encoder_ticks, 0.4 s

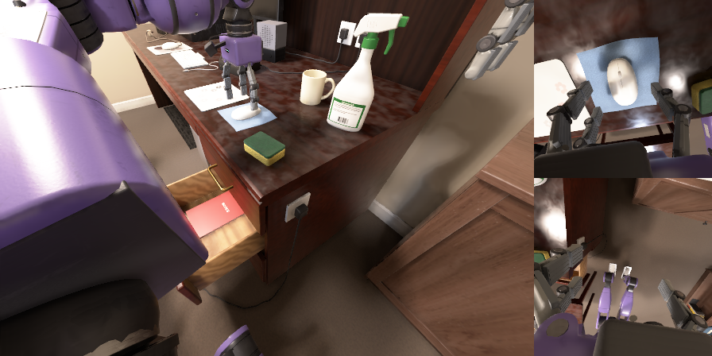R joints 157 47 -78 82 -63 105 -107, 586 59 1012, 0 0 -100, 0 -100 0, 128. L joints -49 100 90 83 103 -92 -3, 500 597 827, 0 0 -100, 1 -100 0, 96. Torso joints 181. Camera 221 66 1097, 39 57 -73, 83 -56 0
3839,2579,1157,2980,1330,3238,833,128,1490,3183,3069,2991,3217,1003,2018,96,181

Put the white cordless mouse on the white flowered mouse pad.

3840,2579,1158,2980,1330,3239,833,128,1530,3183,2988,3002,3216,1048,2014,96,180
